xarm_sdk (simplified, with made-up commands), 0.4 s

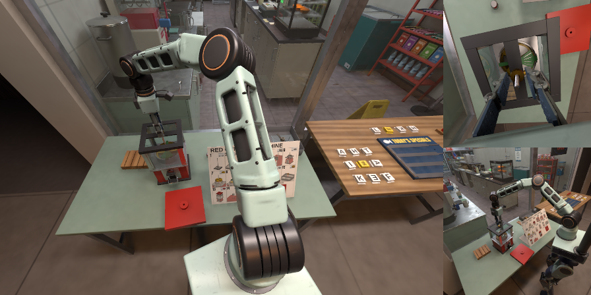R 604 135 314, 0 0 -100, -99 13 0, 36. Base. Camera -8 104 823, 60 -26 -75, -40 -92 0
arm.set_servo_cartesian([604.2, 135.1, 313.6, -179.8, 0.0, -97.4])
arm.set_gripper_position(222)
base.move(0.0, 0.0, 0.0)

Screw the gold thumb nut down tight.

arm.set_servo_cartesian([604.4, 136.1, 312.6, -179.9, -0.1, -42.7])
base.move(0.1, -0.2, 0.0)
